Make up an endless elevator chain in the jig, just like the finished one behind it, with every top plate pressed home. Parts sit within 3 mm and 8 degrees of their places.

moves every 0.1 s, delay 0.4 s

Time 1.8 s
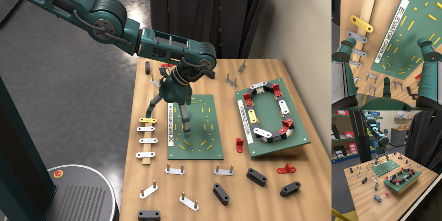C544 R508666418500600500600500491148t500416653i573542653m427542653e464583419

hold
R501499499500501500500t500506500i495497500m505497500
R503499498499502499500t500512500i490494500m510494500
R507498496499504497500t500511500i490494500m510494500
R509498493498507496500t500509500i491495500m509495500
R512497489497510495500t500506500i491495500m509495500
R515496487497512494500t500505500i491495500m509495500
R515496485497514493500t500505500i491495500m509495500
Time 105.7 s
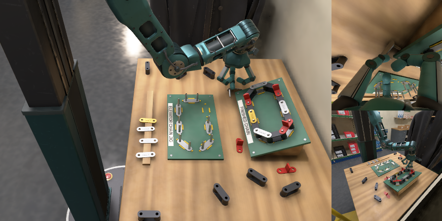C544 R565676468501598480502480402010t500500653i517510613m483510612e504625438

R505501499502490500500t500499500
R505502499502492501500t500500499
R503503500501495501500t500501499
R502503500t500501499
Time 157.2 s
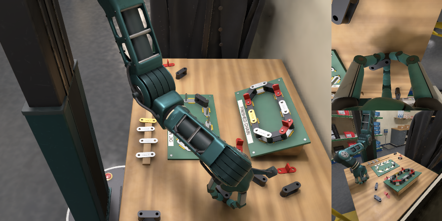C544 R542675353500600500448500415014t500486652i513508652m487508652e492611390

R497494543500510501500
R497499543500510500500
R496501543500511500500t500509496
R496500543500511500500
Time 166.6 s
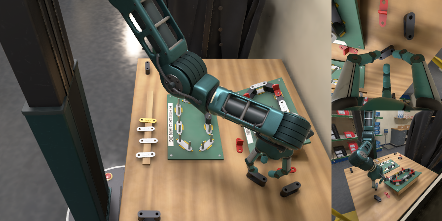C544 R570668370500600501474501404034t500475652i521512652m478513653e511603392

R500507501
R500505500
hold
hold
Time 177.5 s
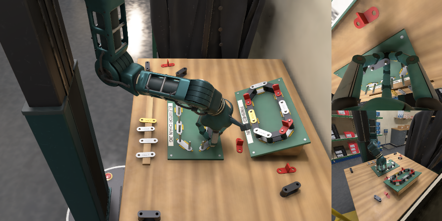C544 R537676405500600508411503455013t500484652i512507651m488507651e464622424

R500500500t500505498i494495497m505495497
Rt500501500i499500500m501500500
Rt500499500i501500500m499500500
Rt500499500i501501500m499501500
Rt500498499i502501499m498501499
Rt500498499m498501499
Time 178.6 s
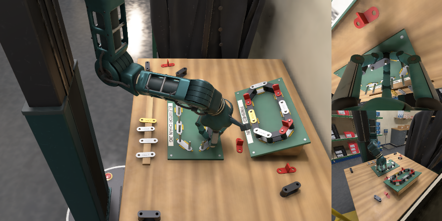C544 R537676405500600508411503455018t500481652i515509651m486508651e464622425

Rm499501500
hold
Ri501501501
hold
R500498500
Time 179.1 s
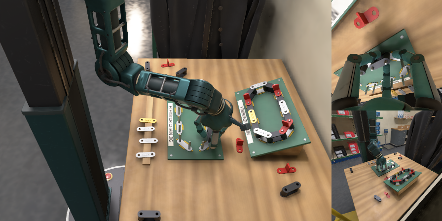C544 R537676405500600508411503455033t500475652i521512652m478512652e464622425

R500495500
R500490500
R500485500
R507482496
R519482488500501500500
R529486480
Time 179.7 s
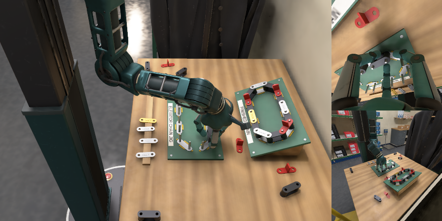C544 R537675405500600508411503455034t500475652i522513653m478513652e464622425

R535493475499501500500
R537498474
R537500474498501500500
R536499474498501500500
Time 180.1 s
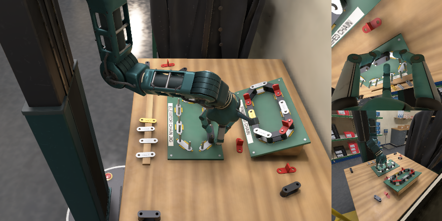C544 R540668402500600508410503456034t500475652i522513653m478513652e468622422

R537499474498501500500
R536500475497501499500
R536501476497501499500
R536500476
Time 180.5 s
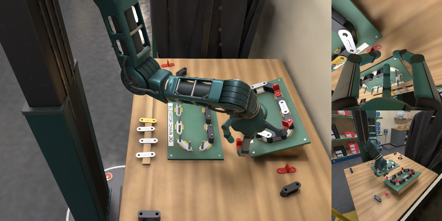C544 R558666390500600506410502457034t500475652i522513653m478513652e484620413

R536499476498501500500
R535499476
R532500479498501499500
R526500482
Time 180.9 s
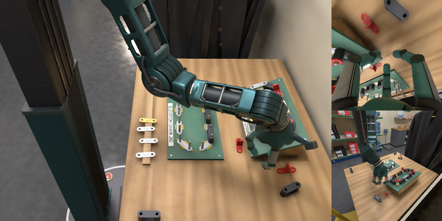C544 R573667378499600503409501458034t500475652i522513653m478513652e499614404

R520499486
R515499489
R509500493
R505500496
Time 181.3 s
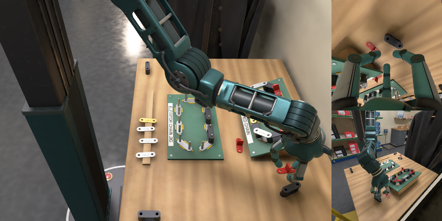C544 R587667368499600501409500459034t500475652i522513653m478513652e514603395

R502500499499500500500
hold
hold
hold
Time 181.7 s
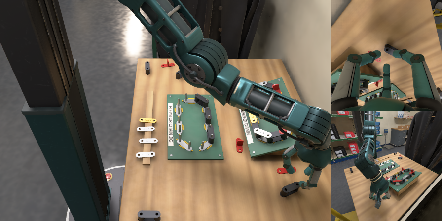C544 R593666364500600500409500459034t500475652i522513653m478513652e522594390

R500502500
R500508500e499510500
R500515500e499519500
R499520500e499522500
R501515499e500516500
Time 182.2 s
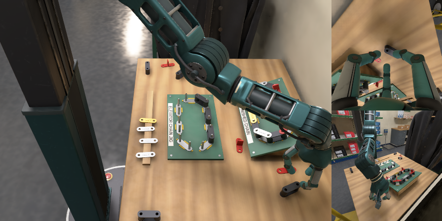C544 R593666364499600500409499459034t500475652i522513653m478513652e522593390

R500508500
hold
hold
hold
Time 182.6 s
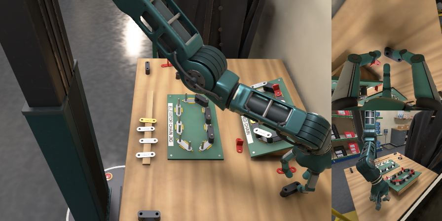C544 R593671364499600500409499459034t500475652i522513653m478513652e522599390

hold
hold
hold
hold
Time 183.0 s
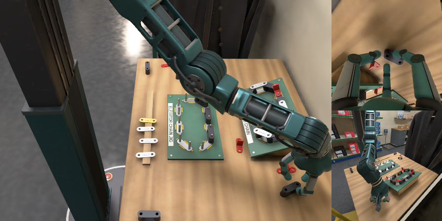C544 R593674364499600500409499459034t500475652i522513653m478513652e522601390

R501502499501501499500t500497500i503501500m497502500
R502504498
R501506498
R500507498
R500508499
R501507500
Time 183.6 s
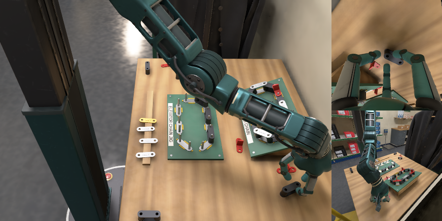C544 R593675364500600500408500460035t500474653i522513653m478513652e522601390

R500505501
R500503501
R500502500
hold
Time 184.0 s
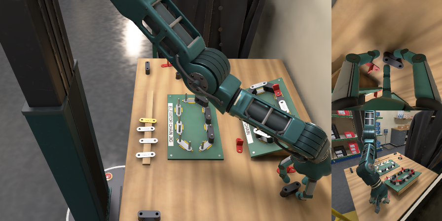C544 R593678363500600501408500460040t500472653i525514653m475514652e524598388

hold
hold
Rt500506500i494497500m504498500
Rt500511500i490494500m509495500
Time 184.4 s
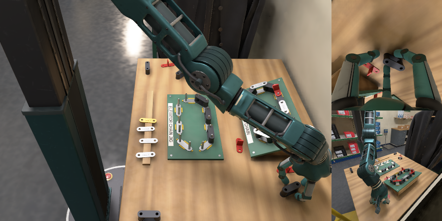C544 R593679363500600500408500460040t500472653i525514653m475514652e525597388

Rt500512500i489493500m510494500
Rt500505500i494497499m510494500
Rt500505500i495497499m504498500
Rt500501500m504498500
Rt500505498i494496497m505497497
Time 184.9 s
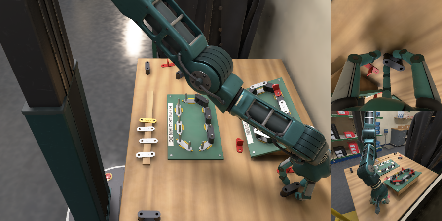C544 R593679363500600501408501460035t500475653i522513653m477513652e525597388

Rt500508496i489494494m510494494
Rt500511494i486492492m513493492
hold
hold
hold
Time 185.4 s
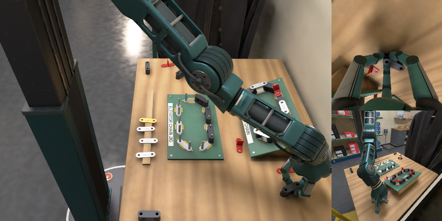C544 R593679363500600501408501460015t500484653i514508653m486508653e525597388

R500497500i486492492m513493493
R500493500t500511495m513492492
R500488500
R500483500
R498476502
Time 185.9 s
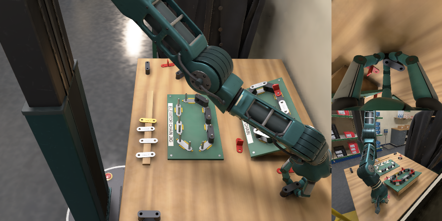C544 R593679363500600501408500460013t500485652i513507652m487508652e525597388

R493472505500501500500
R482477510500503500500
R471486515500504501500
R465493519500505502500
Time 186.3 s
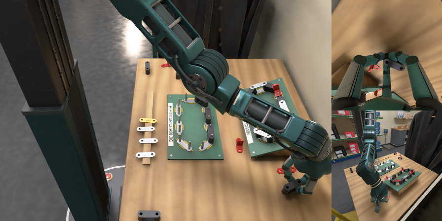C544 R593675363501600501408501460013t500485652i513507652m487508652e522600389

R464497520500506502500
R463500520500507501500
R463501519500507501500
R462501519500508502500
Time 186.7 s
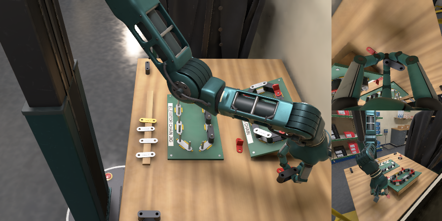C544 R588666366501600500407501463013t500485652i513507652m487508652e513611395

R463500519500508502500
R462500520500508502500
R463499519499508502500
R463499519500508502500
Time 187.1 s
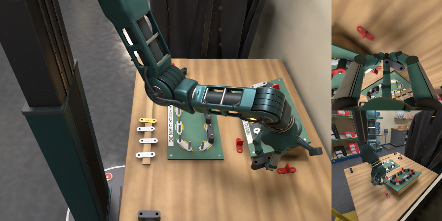C544 R571665376499600500404500473013t500485652i513507652m487508652e499622404

R464499519500508501500
R464500518500507501500
R466500517500506502500i485492492
R471501515500504502500
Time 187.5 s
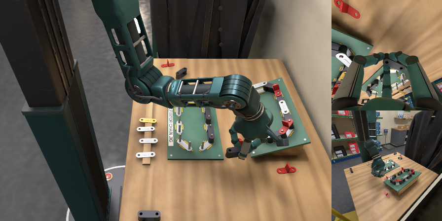C544 R554665384497600500401497485013t500485652i513507652m487508652e484627413

R476501512500503501500
R482501509500502501500
R487502507500502501500
R491503504
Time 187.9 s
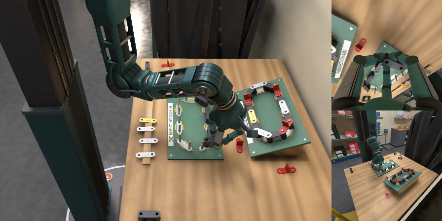C544 R541664392497600500400497494013t500485652i513507652m487508652e470630421

R495503502
R497504501
R499504501
hold
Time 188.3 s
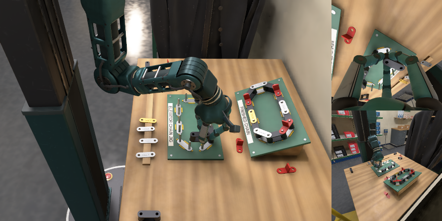C544 R531665397495600500400495499013t500485652i512507652m487508652e461630426

hold
Ri485492491m513493493
hold
hold
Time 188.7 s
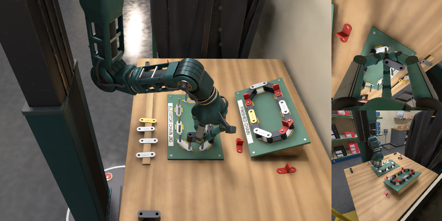C544 R529667398495600500400495499013t500485652i512507652m487508652e459629427

hold
hold
hold
hold
hold
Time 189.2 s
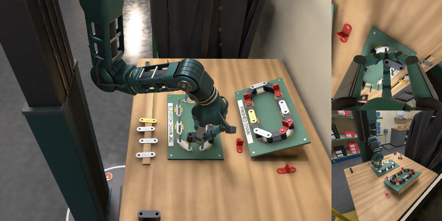C544 R529667398495600500400495499013t500485652i512507652m487508652e459629427

R501500499500500499500
R501501499
R500501499500500499500
R500501500500499499500i485493491
R500502500i485493491
Ri485493491
R500502500i485493492
R500503501i485493492
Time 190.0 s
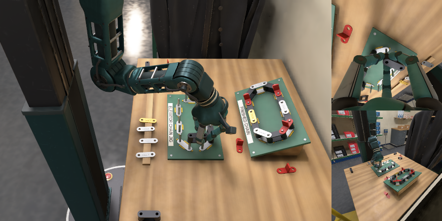C544 R530667398496600500400496499013t500485652i512507652m487508652e459629427

R499503501i485493491
R499503501i485493491
R500504500i485493491
R500503500i485493492
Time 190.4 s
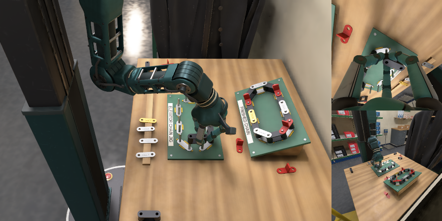C544 R530668397497600500400497498013t500485652i512507652m487508652e459629427

R500501500i485493492
Ri485493491
Ri485493491m512492493
Ri485493491m512492493
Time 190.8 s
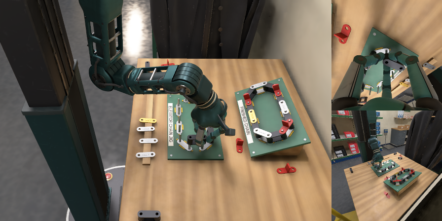C544 R530670398497600500400497498013t500485652i512507652m487508652e458629428

Ri485493491m512492493
Ri485493491m512492493
R500500500i485493491m512492493
R500502500i485493491m512492493
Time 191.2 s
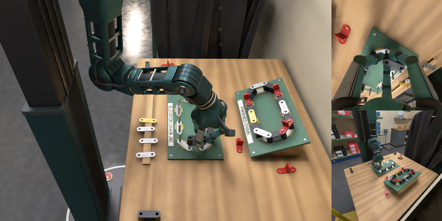C544 R530670398497600500400497498013t500485652i512507652m487508652e458629428

R500503500i485493492m512492493
R500504500i485493492m512492493
R500504500i485493491m512492493
R500505500i485493491m512492493
R500505500i485493491m512492493
R500506500i485494491m512492493
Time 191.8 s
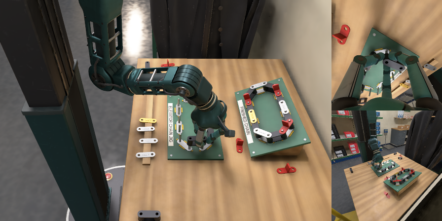C544 R530671398497600500400497498013t500485652i512507652m487508652e458629428

R500506500t499511494i485494491m512492493
R500505500t499511494i485494491m512492493
R500504500i485494492m512492493
R499504500t499511495i485494492m512492493
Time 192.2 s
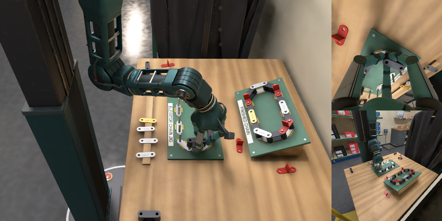C544 R530673398497600500400497498013t500485652i512507652m487508652e457629428

R500503500t499511495i485494492m512492493
R500502500t499511495i484494492m512492493
R500501500t499511495i484494492m512492493
Rt499511495i484494492m512492493
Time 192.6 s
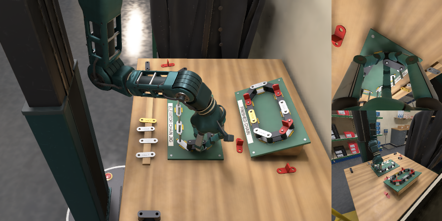C544 R530675398497600500400497498013t500485652i512507652m487508652e457629428

R500500500t499511495i484494491m512492493
Rt499511495i484494491m512491493
Rt499511495i484494491m512491493
Rt499511495i484494492m512491493
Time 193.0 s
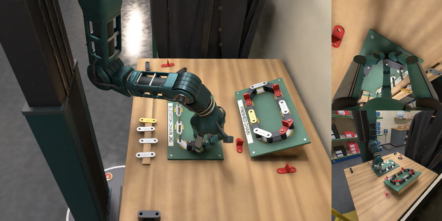C544 R530677398497600500400497498013t500485652i512507652m487508652e457629428

Rt499511494i485494491m512491492
Rt500506497i492497496m506496496
Rt500500501i499500500m501500500
Rt500499500i501500500m499500500
Rt500498500i501501500m499501500
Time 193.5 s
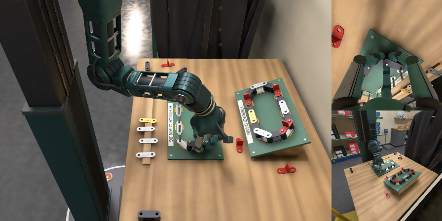C544 R530677398497600500400497498013t500485652i512507652m487508652e457629428

Rt500498499i502501499m498501499
Rt500498500m498501500
Rt500492500i508504500m493504500
Rt500492500
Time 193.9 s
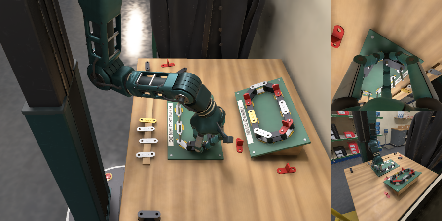C544 R530677398497600500400497498017t500483653i514508653m485509652e457629428

hold
Ri503502500
hold
hold
hold
